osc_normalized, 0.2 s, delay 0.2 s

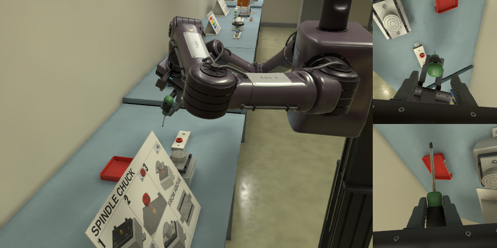R 545 -82 229, 62 38 -69, -78 37 -50, 27. L 515 -22 320, 29 -50 -82, 86 -24 45, 55. Base. Camera 240 1005 741, 19 -87 -45, -98 -21 0

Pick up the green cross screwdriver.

[0.000, 0.000, 0.002, 0.000, 0.000, 0.000, 1.00, 0.024, -0.036, -0.060, 0.014, 0.005, 0.000, -0.01, 0.000, 0.000, 0.000]
